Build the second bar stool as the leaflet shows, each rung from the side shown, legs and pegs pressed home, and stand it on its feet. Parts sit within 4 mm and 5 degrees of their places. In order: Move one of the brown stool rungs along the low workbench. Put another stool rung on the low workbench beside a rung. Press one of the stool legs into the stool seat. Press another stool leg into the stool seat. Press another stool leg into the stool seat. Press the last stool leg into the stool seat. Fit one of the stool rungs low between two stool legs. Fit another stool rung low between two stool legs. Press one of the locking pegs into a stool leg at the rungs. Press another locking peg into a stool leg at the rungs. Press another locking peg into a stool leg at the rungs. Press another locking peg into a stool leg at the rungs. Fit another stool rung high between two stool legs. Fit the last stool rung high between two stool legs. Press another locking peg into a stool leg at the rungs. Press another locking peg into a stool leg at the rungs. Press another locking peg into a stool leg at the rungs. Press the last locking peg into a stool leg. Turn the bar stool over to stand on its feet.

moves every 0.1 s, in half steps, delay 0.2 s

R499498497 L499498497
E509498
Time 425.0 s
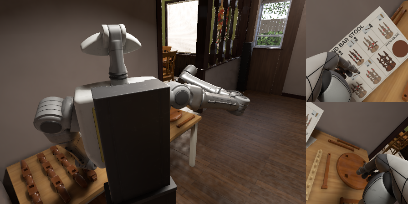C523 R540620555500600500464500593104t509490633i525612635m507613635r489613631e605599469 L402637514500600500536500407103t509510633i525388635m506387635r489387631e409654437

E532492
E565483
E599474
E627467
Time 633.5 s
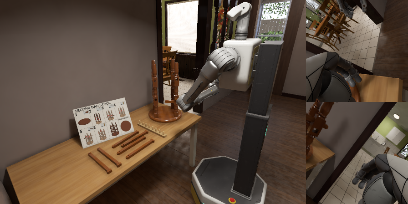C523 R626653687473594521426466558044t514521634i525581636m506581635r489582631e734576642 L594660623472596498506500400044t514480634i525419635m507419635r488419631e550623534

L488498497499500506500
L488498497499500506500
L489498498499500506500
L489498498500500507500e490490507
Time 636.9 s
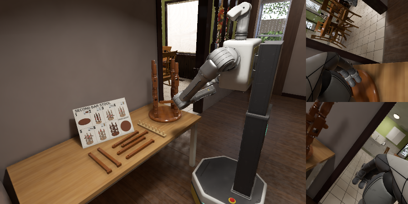C523 R626653687473594521426466558044t514521634i525581636m506581635r489582631e734576642 L582657622458591497506499400044t514480634i525419635m507419635r488419631e543619535

L488498497
L488498497
L488500497r500499500
L488500497
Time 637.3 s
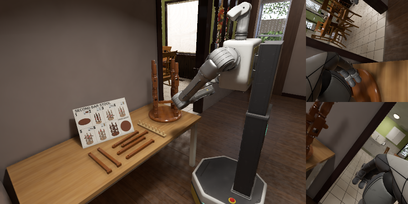C523 R626653687473594521426466558044t514521634i525581636m506581635r489582631e734576642 L579656622458591497506499400044t514480634i525419635m507419635r489419631e541619534

L488498497
L488498497e487492499
L488498497
L488498497
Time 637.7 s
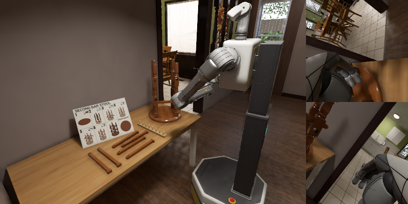C523 R626653687473594521426466558044t514521634i525581636m506581635r489582631e734576642 L576657622458591497506499400044t514480634i525419635m507419635r489418631e539618533

L489496496
L490496497
L490498497
L489500496r500501500
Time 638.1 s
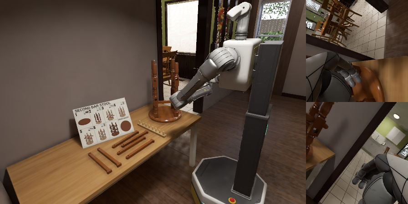C523 R626653687473594521426466558044t514521634i525581636m506581635r489582631e734576642 L574656621458591497506499400044t514480634i525419635m507419635r489418631e537617532

L489500496
L490498497
L490498497
L490498497
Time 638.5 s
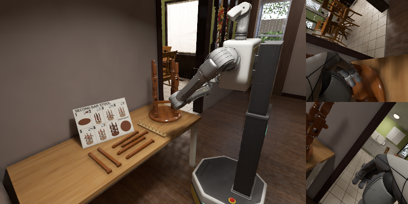C523 R626653687473594521426466558044t514521634i525581636m506581635r489582631e734576642 L572657621458590497506499400044t514480634i525419635m507419635r489419631e536617531

L488500497
L488498497
L488498497
L489498498
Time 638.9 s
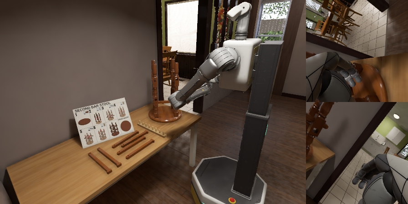C523 R626653687473594521426466558044t514521634i525581636m506581635r489582631e734576642 L570657621458591497506499400044t514480634i525419635m507419635r489419631e535616530

L489500498
L489498498
L488498497
L488498497
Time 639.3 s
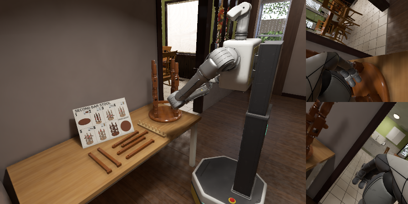C523 R626653687473594521426466558044t514521634i525581636m506581635r489582631e734576642 L567657621458590497506499400044t514480634i525419635m507419635r489419631e533616529

L488498497
L489498498
L489498498
L490498497
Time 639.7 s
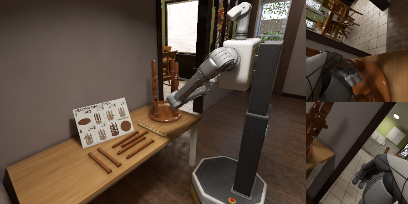C523 R626653687473594521426466558044t514521634i525581636m506581635r489582631e734576642 L565657621458591497506499400044t514480634i525419635m507419635r489419631e532615528

L490498497
L490498497
hold
Lr499499500
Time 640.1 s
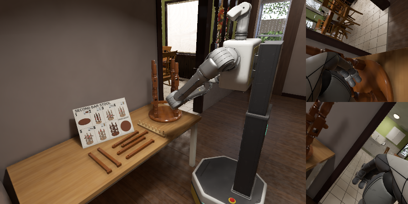C523 R626653687473594521426466558044t514521634i525581636m506581635r489582631e734576642 L563657621458591497506499400044t514480634i525419635m507419635r489419631e531615527

L500500497
Lr498499500
hold
L499498498
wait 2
Rt501504500i500496500m500497500r500497500 L513500498t501496500i500503500m500503500r499502501
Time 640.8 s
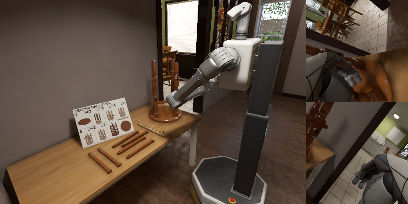C523 R626653687473594521426466558044t514521634i525581636m506581635r489582631e734576642 L563657621458591497505499400044t514480634i525419635m507419635r489419631e531615527

Ri499497499m500499500r500496500 L532500499i500501500m500501500r500503500
Rt501512498i499493499m500497500 L555500497t501487498i499506499m500503499
Rt500501500i500499500 L565500494502496499500t502479495i499511498m500506499
Rt500505499i500498500 L547502483505486494500t500501500i500499500m500500501r500501500
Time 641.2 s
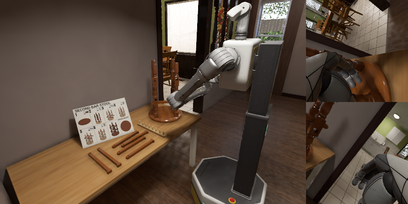C523 R626653687473594521426466558033t515528634i524576635m506579635r489578631e734576642 L570657621458591497506499400033t515472634i524423635m507422635r489422631e535617529

Rt499495500i500502500m500499500 L517504470508476487500i501498501m500500501
Rt499497500i500501500 L490506463508470484500
L480508463508470484500e508522457
L475508463508470484500e506520458
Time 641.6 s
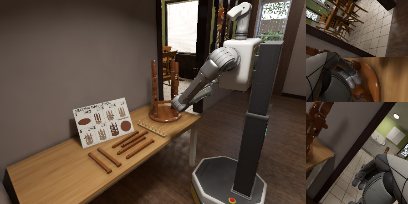C523 R626653687473594521426466558036t514525634i525577635m506577635r489578631e734576642 L573658615467594495523503403036t514475634i525423635m507423636r489422631e541623525

L478508464508470484500e510522456
L475508463508468484500e511522454
L474508462508470484500
L473508460508470484500
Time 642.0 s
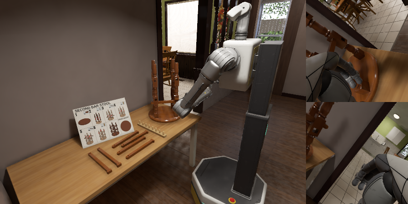C523 R626653687473594521426466558036t514525634i525577635m506577635r489578631e734576642 L569660609478598495542505409036t514475634i525423635m507423636r489422631e543627515

L473508460508468484500
L470510460508468487500
L466510461506468488500
L462510458506468491500e511510457
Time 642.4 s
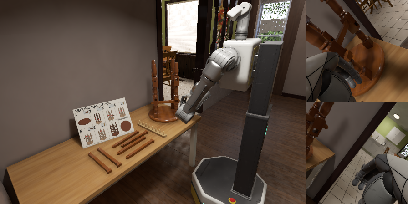C523 R626653687473594521426466558036t514525634i525577635m506577635r489578631e734576642 L563662600492600498564503423036t514475634i525423635m507423636r489422631e546631504

L458514456506466491500e509508458
L451516457505466494500e510508460
R499498496 L444516457502464496500e510506463
R494500485499498498500 L441514457502464499500e509504468
